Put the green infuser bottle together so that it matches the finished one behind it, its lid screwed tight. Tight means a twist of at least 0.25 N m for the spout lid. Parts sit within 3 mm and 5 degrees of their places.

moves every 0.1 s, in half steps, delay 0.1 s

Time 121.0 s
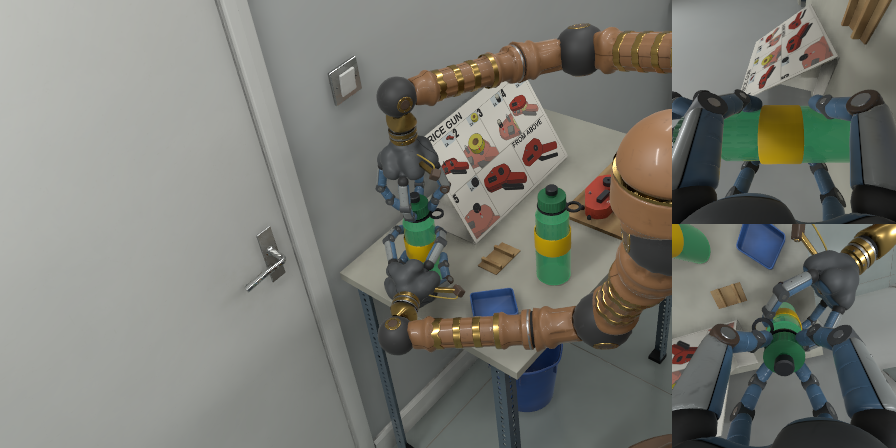C539 R493777591500600499405501530052t500464679i536500678m500536679r465500678e593716622 L493809591526500596568571481096t500560678i555501678m498444678r441498678e575789499

R501500497500536500500
R501500497500536500500
R501500497500534500500
R501500497500534500500m501479490r520497491
R501500497500536500500
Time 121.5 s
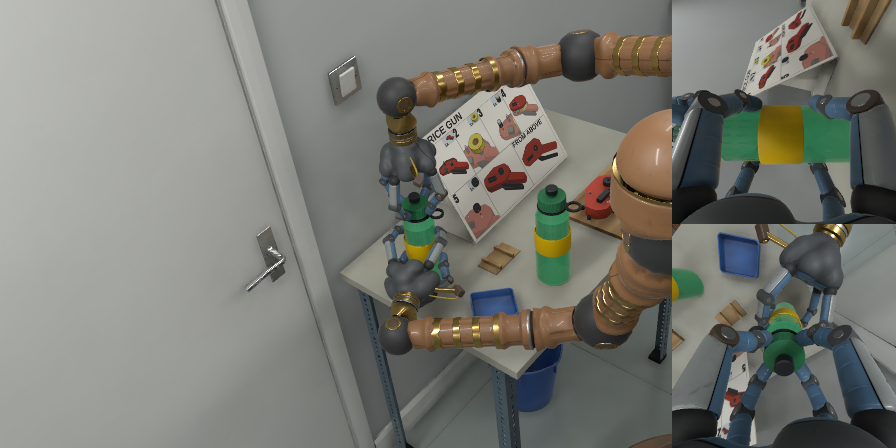C539 R493777591501600500420501560052t500464679i536500678m499536679r465500678e592719620 L493809591526500596568571481096t500560678i555501678m498444678r441498678e575789499

R502502499501536502500
R502500499501536502500
R502500499500536500500
R501500497500536500500
R501500497500536500500
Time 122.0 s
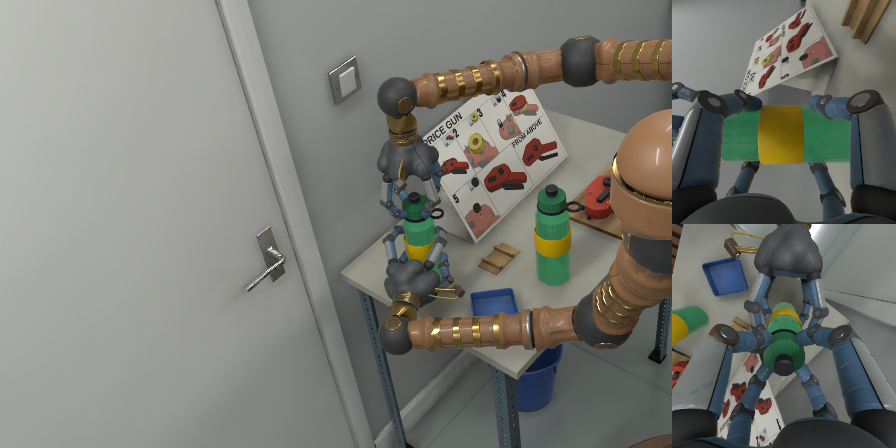C539 R494778591500600500446500584052t500464679i536500678m500536678r465500678e592722619 L493809591526500596568571481096t500560678i555501678m498444678r440498678e575789499

R501500497500536500500
R502500499501536502500
R502500499501536502500
R502500499500536500500
R502500499500536500500
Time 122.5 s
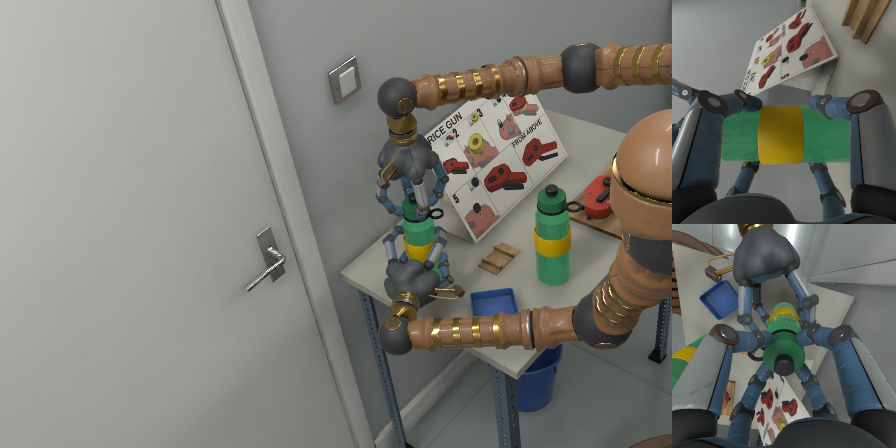C539 R493778590500600500478500598052t500464679i536500678m500536678r465500678e592725618 L493809591526500596568571481096t500560678i555501678m498444678r440498678e575789499

R502500499501536502500
R502500499501536502500
R501500497500536500500
R501500497500536500500
R501500497500536500500
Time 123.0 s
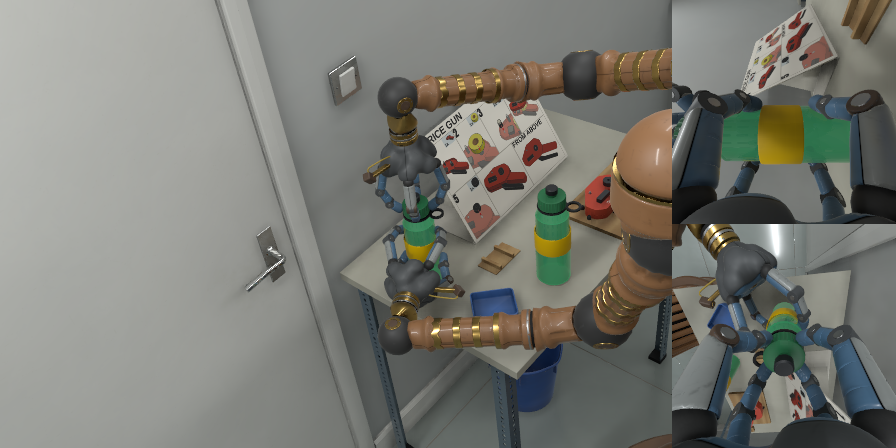C539 R494778590500600500513500599052t500464679i536500678m500536678r465500678e592728616 L493809591526500596568571481096t500560678i555501678m498444678r440498678e575789499

R502500499500536500500
R502500499501532502500
R502500499501520502500
Ri479501490m501479491
R501498497
